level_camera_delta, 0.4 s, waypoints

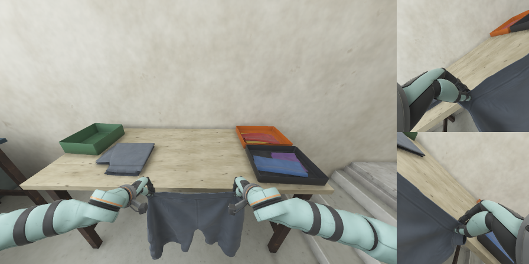R 146 455 344, -7 96 27, 1 -27 96, 0, tips 13 32 105, 17 42 105, 2 38 105. L -183 454 344, 23 93 27, 3 27 -96, 0, tips 12 -33 106, 18 -43 106, 3 -43 106. Base. Head 0 18. Camera 1351, 0 48 88, 100 0 0

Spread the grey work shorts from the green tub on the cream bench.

R500534502498500500500t502522491i499485493m502494496 L498534502498499500500t503476489i498517492m501508495 B500500500 E500500
